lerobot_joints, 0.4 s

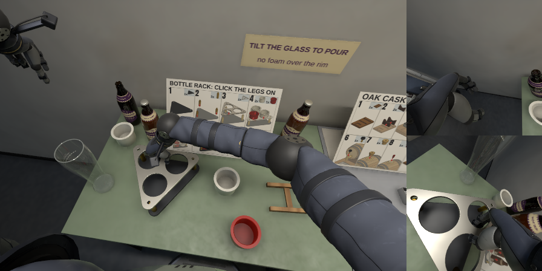R joints 61 -12 -93 59 64 -57 -9, 444 200 954, 1 -28 -96, 13 95 -27, 16, tips 17 43 124, 23 73 129, 4 75 129, -11 41 110, -29 71 109. L joints 89 81 -85 99 54 -76 61, 531 547 1233, 0 8 -100, -75 -66 -5, 42, tips 15 -19 125, 24 -75 125, 6 -75 125, -10 -40 66, -22 -39 60. Torso joints 898. Base. Head 9 54. Camera 123 11 1599, 57 9 -81, 15 -99 0
{"right_j1.pos": 60.7, "right_j2.pos": -12.4, "right_j3.pos": -93.3, "right_j4.pos": 59.1, "right_j5.pos": 63.9, "right_j6.pos": -57.2, "right_j7.pos": -8.7, "right_grip.pos": 17, "right_thumb_x.pos": 17.1, "right_thumb_y.pos": 42.6, "right_thumb_z.pos": 123.7, "right_index_x.pos": 23.3, "right_index_y.pos": 73.4, "right_index_z.pos": 129.0, "right_middle_x.pos": 3.7, "right_middle_y.pos": 74.5, "right_middle_z.pos": 129.1, "right_ring_x.pos": -11.0, "right_ring_y.pos": 41.0, "right_ring_z.pos": 110.3, "right_little_x.pos": -29.0, "right_little_y.pos": 70.9, "right_little_z.pos": 109.3, "left_j1.pos": 89.0, "left_j2.pos": 81.1, "left_j3.pos": -84.5, "left_j4.pos": 98.6, "left_j5.pos": 54.2, "left_j6.pos": -76.5, "left_j7.pos": 60.7, "left_grip.pos": 43, "left_thumb_x.pos": 15.5, "left_thumb_y.pos": -18.5, "left_thumb_z.pos": 124.6, "left_index_x.pos": 24.2, "left_index_y.pos": -74.6, "left_index_z.pos": 125.1, "left_middle_x.pos": 6.3, "left_middle_y.pos": -75.5, "left_middle_z.pos": 125.2, "left_ring_x.pos": -10.2, "left_ring_y.pos": -39.7, "left_ring_z.pos": 66.4, "left_little_x.pos": -21.6, "left_little_y.pos": -39.1, "left_little_z.pos": 59.7, "t1.pos": 897.6, "forward.pos": 0.0, "left.pos": 0.0, "turn_left.pos": 0.0, "pan.pos": 8.8, "tilt.pos": 54.4}

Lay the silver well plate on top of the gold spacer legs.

{"right_j1.pos": 59.5, "right_j2.pos": -13.2, "right_j3.pos": -93.4, "right_j4.pos": 56.4, "right_j5.pos": 64.0, "right_j6.pos": -55.9, "right_j7.pos": -10.5, "right_grip.pos": 1, "right_thumb_x.pos": 20.3, "right_thumb_y.pos": 50.7, "right_thumb_z.pos": 120.8, "right_index_x.pos": 22.5, "right_index_y.pos": 65.5, "right_index_z.pos": 128.1, "right_middle_x.pos": 3.3, "right_middle_y.pos": 69.5, "right_middle_z.pos": 127.3, "right_ring_x.pos": -10.3, "right_ring_y.pos": 40.8, "right_ring_z.pos": 109.7, "right_little_x.pos": -28.8, "right_little_y.pos": 74.6, "right_little_z.pos": 109.5, "left_j1.pos": 89.0, "left_j2.pos": 81.0, "left_j3.pos": -84.6, "left_j4.pos": 98.4, "left_j5.pos": 54.2, "left_j6.pos": -76.4, "left_j7.pos": 60.7, "left_grip.pos": 43, "left_thumb_x.pos": 15.6, "left_thumb_y.pos": -18.6, "left_thumb_z.pos": 124.6, "left_index_x.pos": 24.2, "left_index_y.pos": -74.4, "left_index_z.pos": 125.1, "left_middle_x.pos": 6.2, "left_middle_y.pos": -75.5, "left_middle_z.pos": 124.7, "left_ring_x.pos": -10.2, "left_ring_y.pos": -39.7, "left_ring_z.pos": 66.5, "left_little_x.pos": -20.9, "left_little_y.pos": -39.0, "left_little_z.pos": 59.2, "t1.pos": 897.7, "forward.pos": 0.0, "left.pos": 0.0, "turn_left.pos": 0.0, "pan.pos": 8.8, "tilt.pos": 54.4}
